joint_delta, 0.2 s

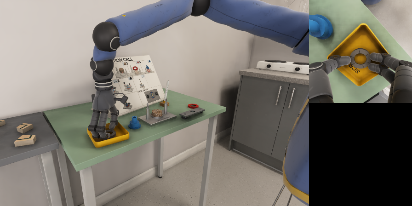R joints 112 -10 -114 82 -65 24 65, 717 287 15, 0 -1 -100, -48 88 -1, 47, tips 0 -37 161, 15 32 160, -15 32 160. Torso joints 546. Base. Camera 169 646 359, 62 -71 -33, -75 -66 1

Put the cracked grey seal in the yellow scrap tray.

R499501500501501499501499t500499501i500501500m500501500 B500500500
